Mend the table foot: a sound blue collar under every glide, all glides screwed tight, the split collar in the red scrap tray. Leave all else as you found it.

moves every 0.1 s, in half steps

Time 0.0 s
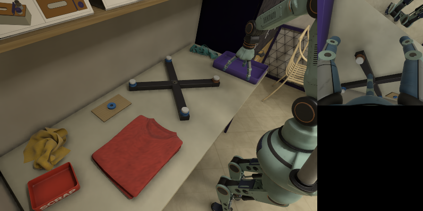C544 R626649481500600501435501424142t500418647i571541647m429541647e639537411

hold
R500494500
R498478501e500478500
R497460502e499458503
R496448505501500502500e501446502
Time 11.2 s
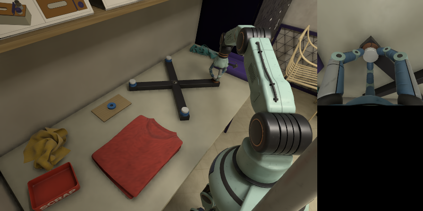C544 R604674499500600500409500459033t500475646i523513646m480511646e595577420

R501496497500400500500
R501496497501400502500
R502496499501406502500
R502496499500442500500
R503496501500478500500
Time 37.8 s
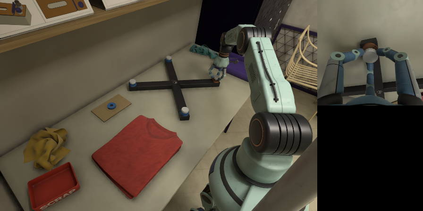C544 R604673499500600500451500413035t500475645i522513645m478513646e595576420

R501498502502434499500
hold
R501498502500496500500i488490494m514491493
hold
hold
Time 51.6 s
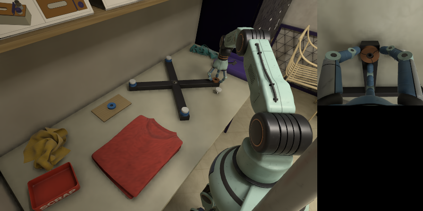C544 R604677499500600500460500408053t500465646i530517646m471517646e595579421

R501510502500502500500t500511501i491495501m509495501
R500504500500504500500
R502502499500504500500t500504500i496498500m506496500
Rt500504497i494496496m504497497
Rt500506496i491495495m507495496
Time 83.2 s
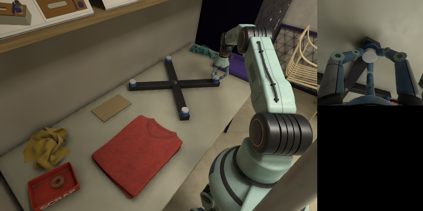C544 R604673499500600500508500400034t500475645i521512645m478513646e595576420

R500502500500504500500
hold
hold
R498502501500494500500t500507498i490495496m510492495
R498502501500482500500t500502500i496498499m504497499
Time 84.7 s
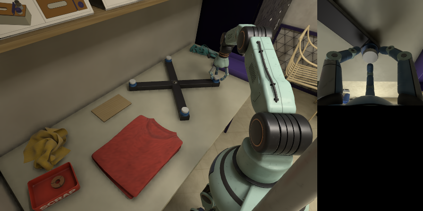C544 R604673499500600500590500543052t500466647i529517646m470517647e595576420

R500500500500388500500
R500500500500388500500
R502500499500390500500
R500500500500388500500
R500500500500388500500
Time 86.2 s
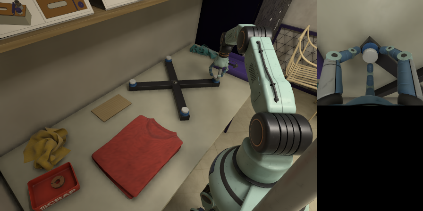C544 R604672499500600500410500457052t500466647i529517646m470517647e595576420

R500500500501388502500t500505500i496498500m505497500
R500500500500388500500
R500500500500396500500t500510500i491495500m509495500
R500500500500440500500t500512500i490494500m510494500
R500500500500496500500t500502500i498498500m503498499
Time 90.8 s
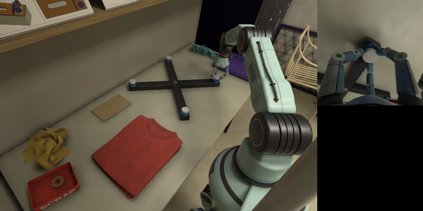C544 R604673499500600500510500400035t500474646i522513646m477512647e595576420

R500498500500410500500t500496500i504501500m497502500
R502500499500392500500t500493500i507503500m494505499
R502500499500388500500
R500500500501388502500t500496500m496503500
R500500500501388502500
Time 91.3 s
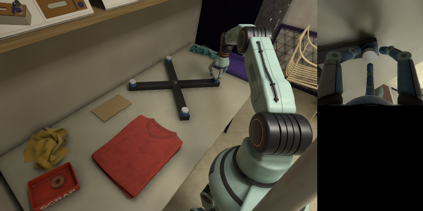C544 R604672499500600500588500453051t500466646i529517646m471517646e595576420

R500500500500390500500
R500500500500388500500
R500502500500388500500
R500500500500390500500
R500500500501388502500
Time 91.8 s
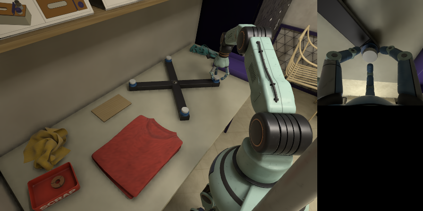C544 R604673499500600500585500553053t500466646i530517646m470517646e595576420

R500500500501390502500
R500500500500388500500
R500500500500388500500
R500500500500388500500
R500500500500388500500
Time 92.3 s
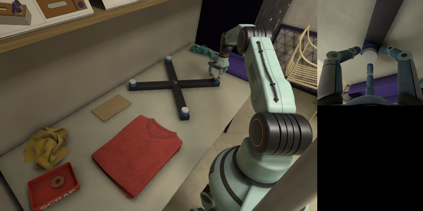C544 R604673499500600500497500600053t500466646i530517646m470517646e595576420

R500500500500390500500
R500500500500390500500
R500500500500390500500
R500500500500388500500
R500500500500388500500
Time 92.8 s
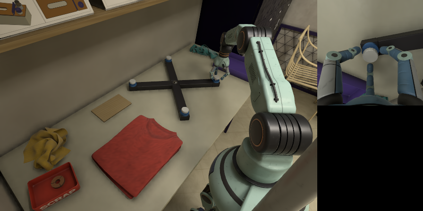C544 R604673499500600500412500548053t500466646i530517646m470517646e595576420

R500500500500390500500
R500500500501390502500
R500500500501388502500
R500500500500390500500
R500500500500388500500t500504500i496498500m504498500
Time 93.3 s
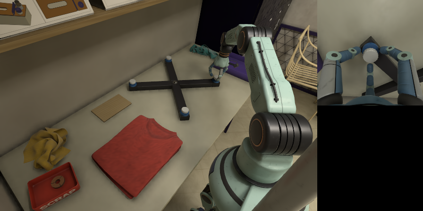C544 R604673499500600500414500448053t500466646i530517646m470517646e595576420

R500500500500388500500
R500500500500398500500t500510500i492495500m509495500
R500500500500442500500t500511500i490494500m510494500
R500500500501494502500t500503500i498498500m502499500
R500500500500550500500t500502498i496497498m506497497
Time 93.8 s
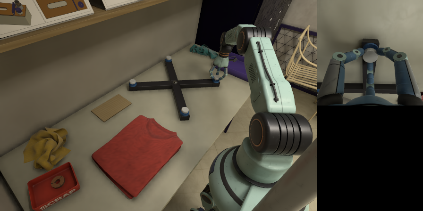C544 R604672499500600500463500407037t500475647i523513647m477514648e595576420

R500502500500590500500t500507496i489494494m511493494
R500500500500608500500t500509496m512492494
R500498500499612498500t500509496i487494494m512491494
R500498500499612498500t500511496i486494494m513490494
R500498500500612500500i485493493m514489493
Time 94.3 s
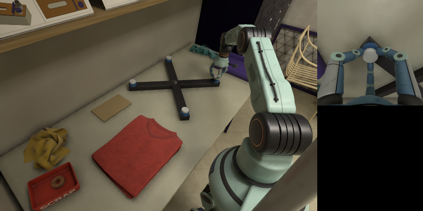C544 R604673499500600500406500466035t500475646i522512646m478514646e595576420

R500498500500612500500
R500498500499610498500
R500498500499612498500
R500498500500612500500
R500498500500612500500
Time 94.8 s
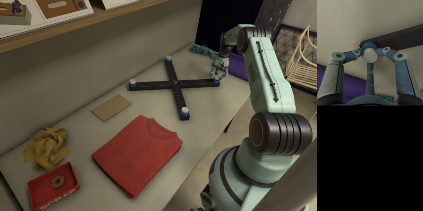C544 R604673499500600500430500572035t500475646i522512646m478513646e595576420

R501498502500612500500
R500498500500612500500
R500498500500612500500
R500498500500612500500
R500498500500612500500
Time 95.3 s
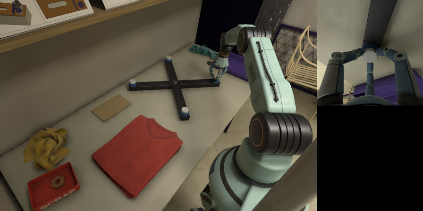C544 R604673499500600500527500596034t500475646i522512646m478513646e595576420

R500498500500612500500
R500498500500612500500
R500498500500612500500
R500498500500610500500i485494494m513490493
R500498500500612500500
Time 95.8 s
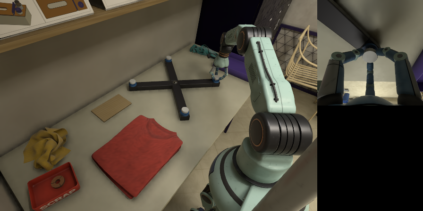C544 R604673499500600500597500525034t500475646i522512646m478513646e595576420

R500498500499612498500
R500498500499612498500
R500498500500612500500
R500498500500612500500
R500498500499612498500
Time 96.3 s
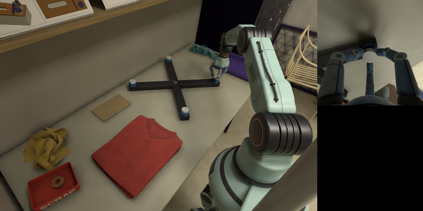C544 R604673499499600500570500428034t500475646i521513646m477512646e595576420

R500498500499610498500
R500498500500604500500i487492494
R500498500500566500500
hold
Rt500509496i489494495m512491494
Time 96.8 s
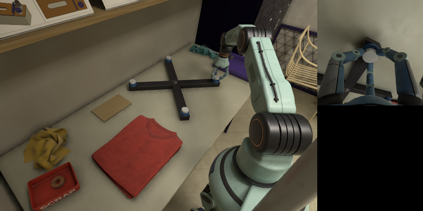C544 R604673499500600500507500400034t500475646i521513646m477513646e595576420

R500498500500500500500t500507497i492495497m509493496
Rt500506498i493496497m508494497
R500498500500494500500t500502499i497499499m503498499
R500498500500482500500t500499500i501500500m499500500
R500500500500446500500t500497500i503501500m498502500
R500500500500410500500t500495500i504502500m496503500
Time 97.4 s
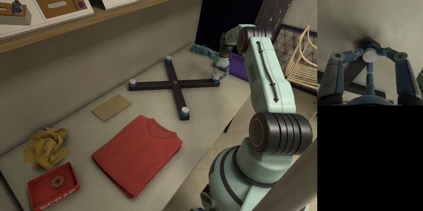C544 R604673499500600500526500403039t500473646i523514646m475513646e595576420

R500500500500392500500t500493500i507503500m494504500
R500500500500390500500m495503500
R500500500500388500500
R499500498501388502500m499501500
R499500498501388502500
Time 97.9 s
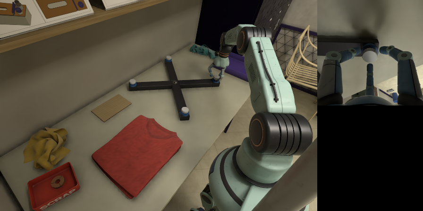C544 R604673499500600500596500472052t500466646i530517646m470517646e595576420

R500500500500388500500t500499500
R501500502500388500500t500499501
R500500500500390500500
R500500500500390500500
R500500500500388500500
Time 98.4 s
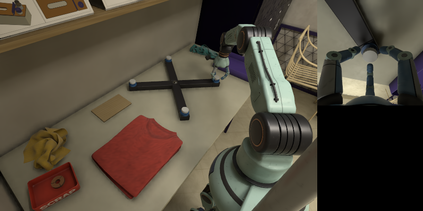C544 R604673499500600500572500569053t500465647i530517646m470517646e595576420

R500500500501390502500
R500500500501390502500
R500500500500390500500
R500500500500388500500
R498500501500388500500
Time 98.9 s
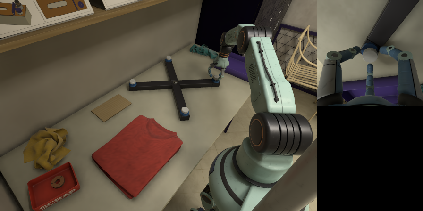C544 R604673499500600500476500597053t500465647i530517646m470517646e595576420

R500500500500390500500
R500500500500390500500
R500500500500388500500
R500500500500388500500
R500500500500388500500
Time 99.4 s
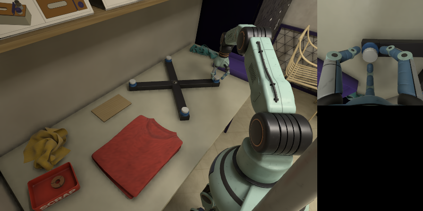C544 R604673499500600500404500529053t500465647i530517646m470517646e595576420

R500500500500388500500
R500500500500388500500
R500500500501388502500
R500500500501388502500t500505500i496498500m504498500
R500500500500390500500
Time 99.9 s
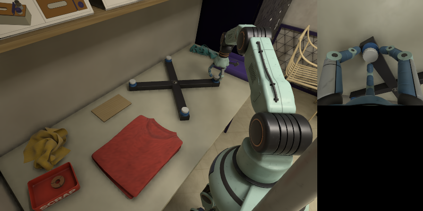C544 R604673499500600500427500432052t500466647i529517646m471517646e595576420

R500500500500398500500t500510500i492496501m509495500
R500500500500440500500t500512500i490495500m510494500
R500500500500494500500t500503500i495497500m505497500
R500500500500550500500t500504498i496497498m505497498
R500502500500592500500t500508495i490494494m511494494
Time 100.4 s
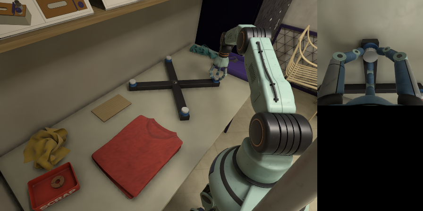C544 R604673499500600500451500413037t500474647i523513647m478514647e595577420

R500500500500608500500t500510495i488495494m511493494
R500500500500610500500t500511495i487494494m511492494
R500498500499612498500t500512496i485494494m512491494
R500498500499612498500t500512495i484493493m513490493
R500498500500612500500
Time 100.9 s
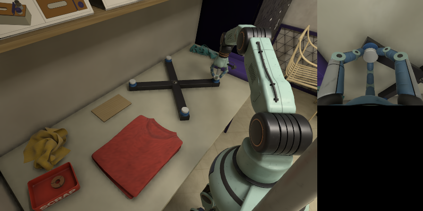C544 R604673499500600500401500486035t500475646i523512646m479513646e595577420

R500498500500612500500
R500498500500612500500
R500498500499612498500
R500498500499612498500
R498498501500612500500
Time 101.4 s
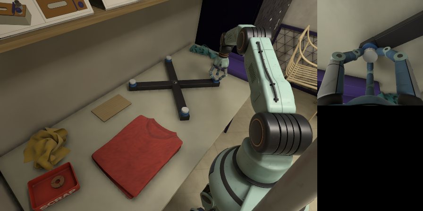C544 R604673499500600500447500585034t500475646i523512646m479513646e595576420

R498498501500612500500
R500498500500610500500
R500498500500612500500
R500498500500612500500
R500498500500612500500
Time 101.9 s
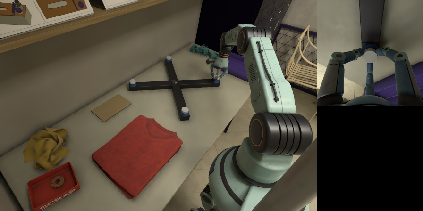C544 R604673499500600500547500588034t500475646i522512646m478512646e595576420

R500498500500610500500
R501498502500612500500
R501498502499612498500
R500498500499612498500
R500498500500612500500i486494494
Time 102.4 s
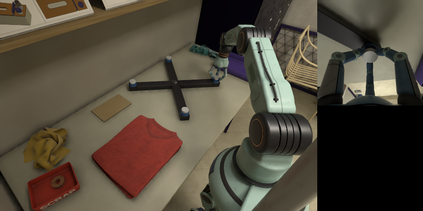C544 R604673499500600500600500504034t500475646i522512646m478512646e595576420

R500498500500612500500
R500498500500610500500
R500498500500612500500
R500498500500612500500
R500498500499612498500
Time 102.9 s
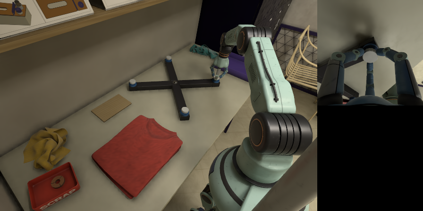C544 R604673499500600500562500422034t500475646i522513646m478512646e595576420

R500498500499604498500
R500498500500566500500
R500498500500524500500
Rt500510496i489494495m512492494
Rt500508497i492495496m509494496
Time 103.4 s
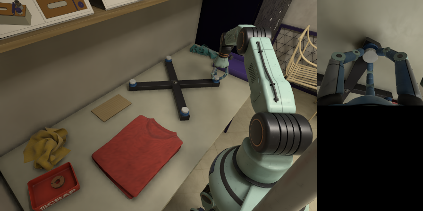C544 R604673499500600500506500400035t500475646i522513646m478512646e595576420

Rt500506498i493496497m507495497
R500498500500494500500t500502499i497499499m503498499
R500498500500482500500t500499500i501500500m499500500
R500498500500446500500t500497500i502501500m498501500
R500500500501410502500t500495500i504502500m496503500
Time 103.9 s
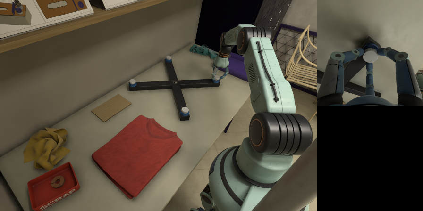C544 R604673499500600500535500406040t500473646i524514646m475513646e595576420

R500500500501392502500t500493500i507503500m495505500
R502500499500388500500i505503500
R502500499500388500500m497502500
R500500500500388500500t500498500
R500500500500388500500
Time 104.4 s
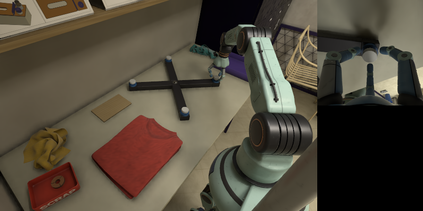C544 R604673499500600500598500482052t500466646i529517646m470517646e595576420

R499500498501390502500
R499500498501390502500
R500500500500388500500
R501500502500388500500
R501500502500388500500
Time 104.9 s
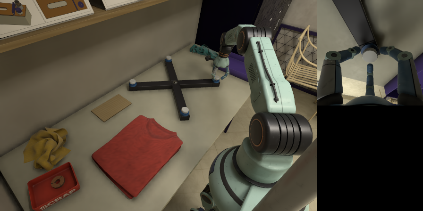C544 R604673499500600500565500576053t500465646i529518646m470517646e595576420

R500500500500388500500
R499500498500388500500
R500500500500390500500
R500500500501390502500
R500500500501390502500
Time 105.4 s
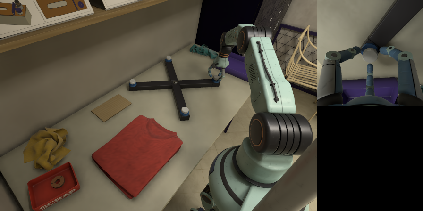C544 R604673499500600500467499594053t500465646i529518646m470517646e595576420

R500500500500388500500
R500500500500388500500
R498500501500388500500
R500500500500388500500
R500500500500388500500
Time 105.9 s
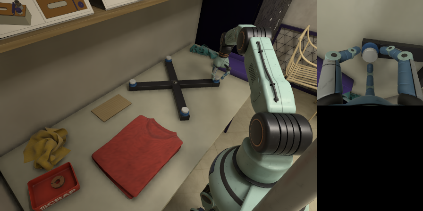C544 R604673499500600500402500518053t500465646i529518646m470517646e595576420

R500500500500390500500
R500500500500390500500
R500500500501388502500
R500500500501388502500t500504500i497498500m504498500
R500500500502388499500
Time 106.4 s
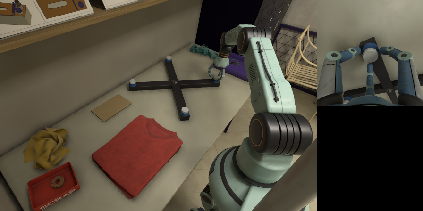C544 R604673499499600500427500431052t500466646i529517646m471517646e595576420

R500500500502398499500t500509500i492495500m508495500
R500500500500442500500t500511500i491494500m510494500
R500500500500496500500t500511500i491494500m509495500
R500500500500550500500t500501499i498498499m503499499
R500502500500590500500t500504497i492495496m508495496
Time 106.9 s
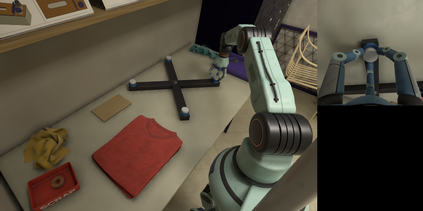C544 R604673499500600500451500413036t500475647i523513647m478513647e595576420

R500502500500608500500t500510494i485493492m513491492
R500500500500612500500t500511495i484493492m514490492
R500500500500612500500m513491493
R500500500500612500500i485494493
R500498500500610500500
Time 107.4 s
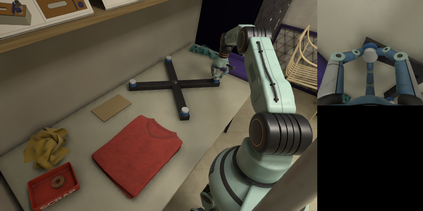C544 R604673499500600501400500507034t500475646i522512646m479512646e595576420

R500498500498610501500
R500500500498612501500
R500500500499612498500
R500498500499610498500
R500500500500612500500
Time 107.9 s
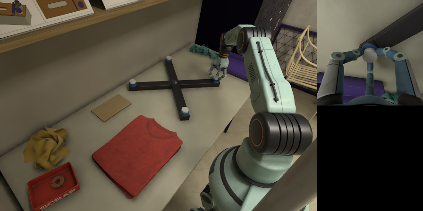C544 R604673499500600500456500590034t500475646i522512646m479512646e595576420

R500500500500614500500
R500498500500612500500
R500498500500612500500
R500498500500612500500
R500498500500610500500
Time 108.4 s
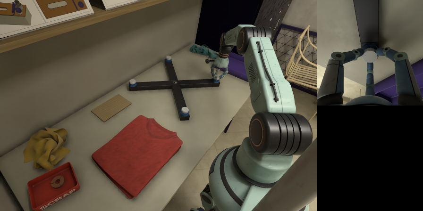C544 R604673499500600500556500583034t500475646i522512646m479512646e595576420

R500500500500612500500
R500500500500612500500
R500498500500612500500
R500498500500612500500
R500500500500612500500
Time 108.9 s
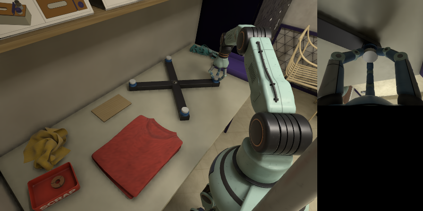C544 R604673499500600500600500493034t500475646i522512645m479512646e595576420

R500500500500612500500
R500498500500610500500
R500498500500612500500
R500500500500612500500
R500498500499612498500
